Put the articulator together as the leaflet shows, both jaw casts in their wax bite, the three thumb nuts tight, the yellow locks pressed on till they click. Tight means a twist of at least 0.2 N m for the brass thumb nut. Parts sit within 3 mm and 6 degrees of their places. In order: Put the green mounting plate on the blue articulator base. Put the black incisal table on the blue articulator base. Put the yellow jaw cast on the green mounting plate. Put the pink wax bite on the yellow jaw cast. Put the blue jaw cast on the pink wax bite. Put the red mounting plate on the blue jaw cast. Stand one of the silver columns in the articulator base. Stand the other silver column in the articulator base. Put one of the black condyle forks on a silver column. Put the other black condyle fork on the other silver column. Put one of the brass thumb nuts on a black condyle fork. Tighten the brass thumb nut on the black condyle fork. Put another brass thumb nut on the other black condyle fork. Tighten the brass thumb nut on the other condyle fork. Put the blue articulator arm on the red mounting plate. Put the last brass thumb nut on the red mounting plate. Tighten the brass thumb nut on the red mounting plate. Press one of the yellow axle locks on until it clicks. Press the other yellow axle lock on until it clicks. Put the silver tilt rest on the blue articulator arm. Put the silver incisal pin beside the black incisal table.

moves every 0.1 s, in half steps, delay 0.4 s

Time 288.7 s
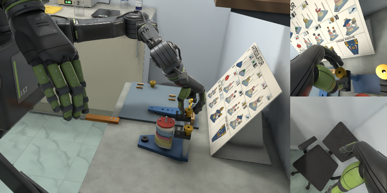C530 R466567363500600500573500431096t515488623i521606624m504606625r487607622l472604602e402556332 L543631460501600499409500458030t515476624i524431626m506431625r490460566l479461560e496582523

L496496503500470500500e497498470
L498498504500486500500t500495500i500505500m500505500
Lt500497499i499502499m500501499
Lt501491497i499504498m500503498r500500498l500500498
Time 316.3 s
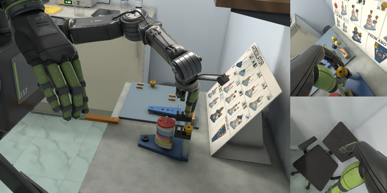C530 R466567363500600500573500431096t515488623i521606624m504606625r487607622l472604602e402556332 L543632460500600499470500405023t515473624i524434625m507436625r490460566l479461559e495574501

L502498505500566500500r500500497l500500498
L503498504500588500500t501487497r500500497l500500498e495478577
L501498503498598499500
L501498503498600499500i499506498m500505498r500499498l500499498
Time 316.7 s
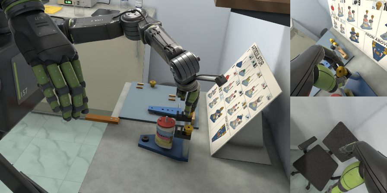C530 R466567363500600500573500431096t515488623i521606624m504606625r487607622l472604602e402556332 L543632460500600500460500408021t515471624i524435625m506436625r490460562l479460556e495574502

L501500503501600498500e484502590
L501500503501602498500t496486496i499506499r500499498l500499498
L499500506500602500500t492486496i499504499r499499499
L500500509500598500500t488487496r499499499l500499499e480520570
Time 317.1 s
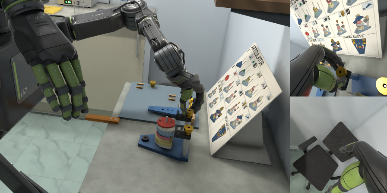C530 R466567363500600500573500431096t515488623i521606624m504606625r487607622l472604602e402556332 L543632460500600499412499453021t517472624i524436625m506437625r490460559l479460553e494571517

L501500512501590498500t491489497i499503499r500499499e484520552
L501500512499582497500t494490497i499505499m500508497r500498499e489524537
L504500511498578499500t495489497
L505500509500576500500t494490497
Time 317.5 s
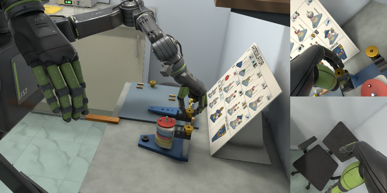C530 R466567362500600500573500431096t515488623i521606624m504606625r487607622l472604602e402556332 L543632459499600500404499527016t523468623i523439624m506436625r490459557l478459551e491573535

L504500506500578500500e513558491
L504498506500584500500e519574474
L503498508497588501500e524568454
L503498508497594501500
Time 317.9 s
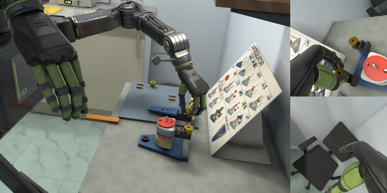C530 R466567363500600500573500431096t515488623i521606624m504606625r487607622l472604602e402556332 L543631459500600500438500579014t525467623i523439625m505436625r490457556l478458551e489578543

L504498506500598500500
L503498504500584500500
L501498503500562500500t494495499i500504499m501505499
L501496503500540500500t495498500i500501500m500502500
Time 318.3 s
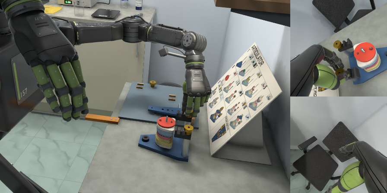C530 R466567363500600500573500431096t515488623i521606624m504606625r487607622l472604602e402556332 L543632460500600500497500600011t528464622i523439625m505438625r490457556l478458551e492591538

L501496503500520500500t500502500i500498500m500499500
Lt499504501i500497500m499497500
L499498502499496502500t498507501i500495500m500495500
L497498501501482503500i500496500
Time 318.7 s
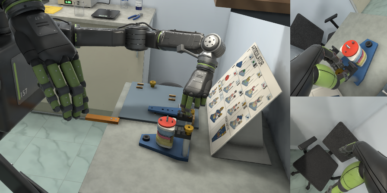C530 R466567363500600500573500431096t515488623i521606624m504606625r487607622l472604602e402556332 L543632460501600499551500586009t529463622i523440625m506438625r490457556l478458551e497593520

L497498501502464501500t498504500i500497500e494500546
L498498504500440500500t498502500
L498498504499416502500
L496500505499406502500
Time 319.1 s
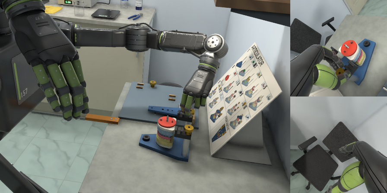C530 R466567363500600500573500431096t515488623i521606624m504606625r487607622l472604602e402556332 L544632460500600499552501585018t530467623i523435625m505434625r490457556l478458551e497592517

L496498503500406500500t495503501i500499500m500499500r500501502l500501501e472484573
L497496501498418499500t492504501i500498500r500502506l501502505
L498498499498438499500t493503501
L500500500497458501500
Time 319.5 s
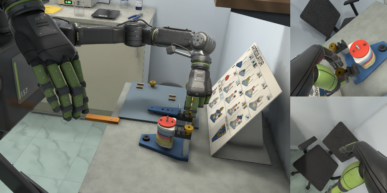C530 R466567363500600500573500431096t515488623i521606624m504606625r487607622l472604602e402556332 L544632460500600500503500600022t528470623i523433625m505433625r490457556l478458551e495593532

L499498502499478502500l500500501
L498498504500490500500
hold
L497498501
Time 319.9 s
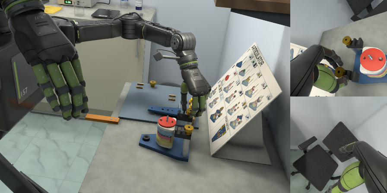C530 R466567363500600500573500431096t515488623i521606624m504606625r487607622l472604602e402556332 L543632460501600500451501587027t521473624i523431625m505431625r490459561l479460555e490590543

hold
hold
L502498501t495492500i501510500m501505500r500501504l500501504
L503496499
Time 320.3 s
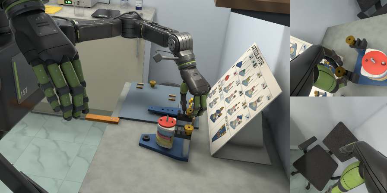C530 R466567363500600500573500431096t515488623i521606624m504606625r487607622l472604602e402556332 L543632460500600499444501583027t520473624i523431625m505431625r490459562l478460556e490589544

Lt496502500i500504500m501505500
Lt500493498i499502499m500503499l501499500
Lt502478493i498508497m499508496r500500498l501499498
L498498504500502500500t504466486i497514494m499514493r500500497l501500497
L499496502500514500500t504464484i497516494m499515493r500500497l501500497
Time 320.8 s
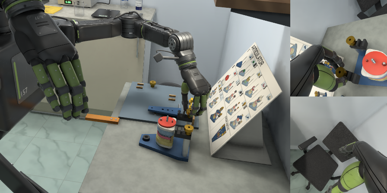C530 R466567363500600500573500431096t515488623i521606624m504606625r487607622l472604602e402556332 L544631460500600499445501583022t516472625i525437626m506434626r490460565l478461560e490589544

L500496500500526500500t505464484i497518494m500516493r500500497
L500496500498532499500r500500497l500500498e505504489
L500496500498534499500i497518493m500516493r500500497l500500498
L498496499500534500500t500465485r500500497l500500498
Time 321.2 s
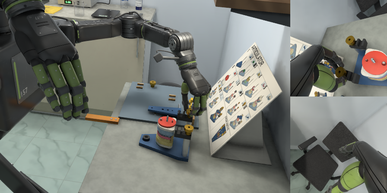C530 R466567363500600500573500431096t515488623i521606624m504606625r487607622l472604602e402556332 L544632460500600500446500584020t516471624i524437625m506436625r490460563l479461557e490589544

L496496498500534500500
L496496500500534500500i498519493m500514494r500499498l500499498
L496496500500534500500t496466485m500513494
L495496497500534500500
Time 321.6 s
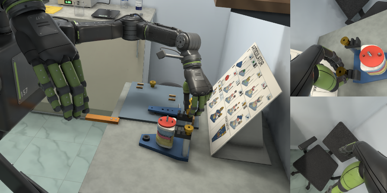C530 R466567363500600500573500431096t515488623i521606624m504606625r487607622l472604602e402556332 L544632460500600499468501595018t521470624i523436625m506437624r490460560l479461554e491590542

L495496497500534500500t494467485i497518493m500513494r500499499l500499499
L492496498500534500500
L492496498500532500500t493468486m500512494r499499499l500499499
L495496497500520500500
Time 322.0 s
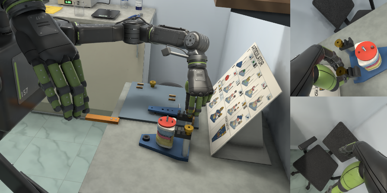C530 R466567363500600500573500431096t515488623i521606624m504606625r487607622l472604602e402556332 L545632460500600499493501600018t523470624i524436625m506438625r490459558l479460552e493592537

L495496497500508500500
Lt491467485r500498499
hold
L496496498500498500500
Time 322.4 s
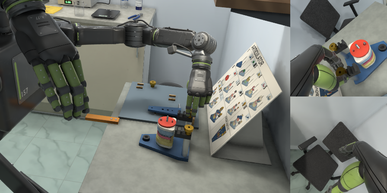C530 R466567363500600500573500431096t515488623i521606624m504606625r487607622l472604602e402556332 L544632460500600499516501599017t523470624i522437625m506438624r490458557l478459551e495593531

L496496498500478500500e495490520
L496496498500462500500t497475491i499513496m500510496
L496496498500472500500t498491498i500504499m500504499
L498496499500488500500t502501500i500499500m500500499
Lt502502500i499496500m500498500
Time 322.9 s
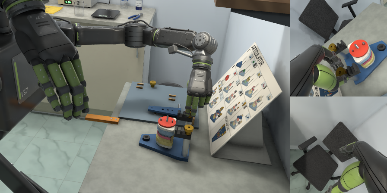C530 R466567363500600500573500431096t515488623i521606624m504606625r487607622l472604602e402556332 L544632460500600499516501599017t522470624i522437625m506438624r490457556l478458551e495594530

Lt502503499i499494500m500496500
L497498501500498500500t498503499i500495500m500495500r500502503l501502502
L496498503500492500500t495503499i501498500r500501503l501502505
L498498504500468500500t494501500m501498500r500502506l501502505
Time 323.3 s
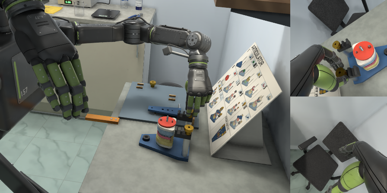C530 R466567363500600500573500431096t515488623i521606624m504606625r487607622l472604602e402556332 L544631460500600500497500600021t521472625i523437625m506436625r490457556l478458551e493592535

L501498503500444500500i501500500r500501503l500501502
L499498502500432500500r500500502l500500502
L497498501500434500500t499499500r500500502l500500502
L497498501498458499500
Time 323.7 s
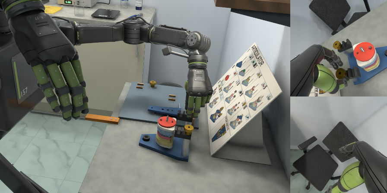C530 R466567363500600500573500431096t515488623i521606624m504606625r487607622l472604602e402556332 L544631460500600500494500600030t519476624i522431625m506431625r490458558l479460553e493592536

Lr500500502l500500502
L499498502500498500500r500500502
hold
Lt500495500i500505500m500505500r500501502l501500501
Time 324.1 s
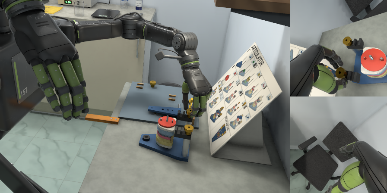C530 R466567363500600500573500431096t515488623i521606624m504606625r487607622l472604602e402556332 L544631460500600500450500587030t516476624i523431625m507431625r490459562l478461557e490589543

Lt500498500i500501500m500501500
L499498502t501487497i499506498m500506498r500500499l501500499
L501498503t502475492i499511497m499510496r500500497l500500497
Lt503466486i498515495m499515494l501500497
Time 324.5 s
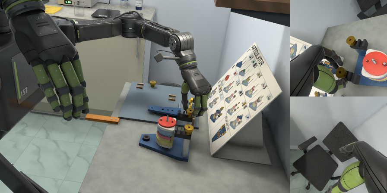C530 R466567363500600500573500431096t515488623i521606624m504606625r487607622l472604602e402556332 L544631460500600499445501583030t515476624i523431625m507431625r490459565l478461559e490588544

Li498515495r500500497l501500497
L500498500500502500500t503467486i498516495m500515494r500500497
L500496500500514500500r500500497l500500498e503498495
L500496500500528500500r500500497l500500498
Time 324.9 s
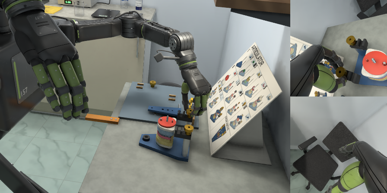C530 R466567363500600500573500431096t515488623i521606624m504606625r487607622l472604602e402556332 L544631460500600499445501583021t516471624i523435624m506435624r490460564l479461558e490588544

L498498499500536500500l500500498
L498498499500538500500m499513494r500499497l500499498
L496496498500536500500
L495496497498536499500t496467486l500499499
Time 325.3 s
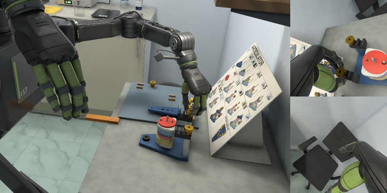C530 R466567363500600500573500431096t515488623i521606624m504606625r487607622l472604602e402556332 L544631460500600499449500586019t517470624i524436625m507436624r490460561l479461555e490588543

L495496497498538499500i498517494r499499499l500499499
L495496497500536500500
L493496497499522502500t493468486m500512495r500499499l500499499
hold
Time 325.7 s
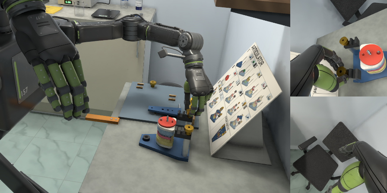C530 R466567363500600500573500431096t515488623i521606624m504606625r487607622l472604602e402556332 L545631460500600500473500596019t522470624i524436625m506437624r490459557l479460552e492591540

L492496498500502500500
Lt492467485m500511495r499499499
L495496497500500500500
L495498497500488500500e498492508
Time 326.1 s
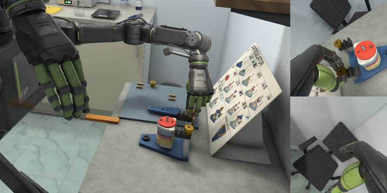C530 R466567363500600500573500431096t515488623i521606624m504606625r487607622l472604602e402556332 L545631460499600499495501600018t522470624i524436625m506438624r490458556l478459551e493593536

L496498498500476500500t497476491i498512496m500509496
L496498498502482501500t498491498i499504499m500504499
Lt501501500i500499500m500499500
L498498499500498500500t501503500i500496500m500498500
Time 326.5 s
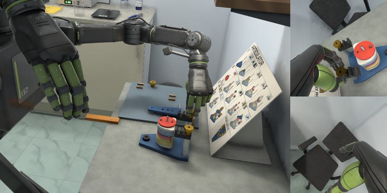C530 R466567363500600500573500431096t515488623i521606624m504606625r487607622l472604602e402556332 L544631460500600499495501600018t520470624i524436625m505437624r490457556l478458551e493593536

L498498499t501503499i500495500m500496500
L497498501500498500500i500497500
L497498501500492500500m500499500
L499498502500464500500
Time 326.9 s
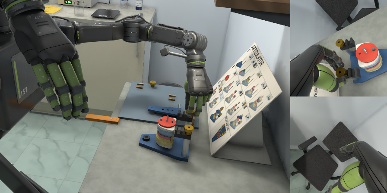C530 R466567363500600500573500431096t515488623i521606624m504606625r487607622l472604602e402556332 L544631460499600500484500599021t520472624i525436625m505436625r489457556l478458551e492591538

L500498504500434500500t500501500r500500501
L498498504500436500500t499501500r500501501l500500501e490476522
L497496501500466500500t498501501i500499500m501499500r500501502
Lt496500501r500502506l501502505
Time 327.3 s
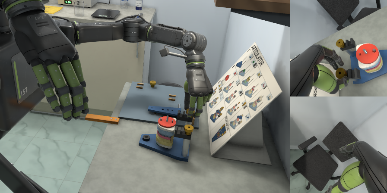C530 R466567363500600500573500431096t515488623i521606624m504606625r487607622l472604602e402556332 L544631460499600500481500598028t521475624i525432625m505433625r489457556l478458551e492591539

Li499499501m501498501l501501503
Lt497500500l501502505
Li499500500r500500502l500501504
Lt499495500i500506500m500505500r500500504l500501504
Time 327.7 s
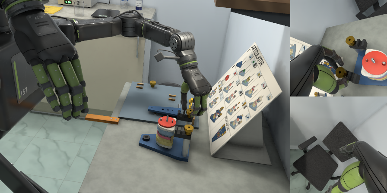C530 R466567363500600500573500431096t515488623i521606624m504606625r487607622l472604602e402556332 L544631460499600500445500583029t520476624i525432625m505433625r490458557l478458552e490587543

Lt499490500i500506500
L498498504t499495500i500506500m500506500
Lt500499499i500502499m500501499
L499500502t501487496i499508497m500507497r500500499l501500499
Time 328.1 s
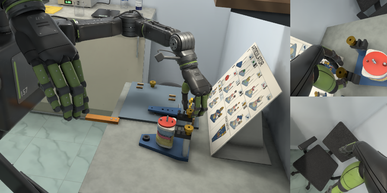C530 R466567363500600500573500431096t515488623i521606624m504606625r487607622l472604602e402556332 L544631460499600500445500583030t516476624i524431626m506431625r490460563l478461557e490587543

Lt502473490i498514495m499513494r500500497l501500497
Lt504464484i497518493m499517492
Lr500500497l501499497
Lr500500497l501499497
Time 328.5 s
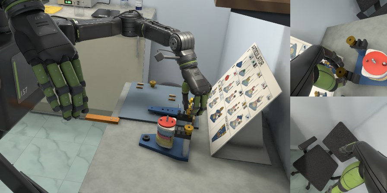C530 R466567363500600500573500431096t515488623i521606624m504606625r487607622l472604602e402556332 L544631460499600500445500583023t515473625i524435626m506435626r490460566l478461560e490587543

Lt504466485
L499498502500502500500m499517492r500499497l500500498
L499496502500514500500
L499496502500528500500r500499497l500500498
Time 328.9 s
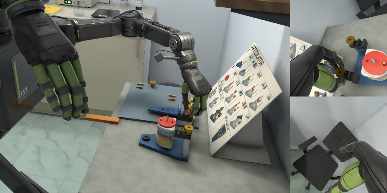C530 R466567363500600500573500431096t515488623i521606624m504606625r487607622l472604602e402556332 L544631460499600500445500583019t515470624i524437625m506436625r490460563l479461556e490587543

L499496502498534499500
L499496502498536499500
L497496501500536500500t499472489i498515495m501512495r500499498l500499499
L496496498500536500500t497473490
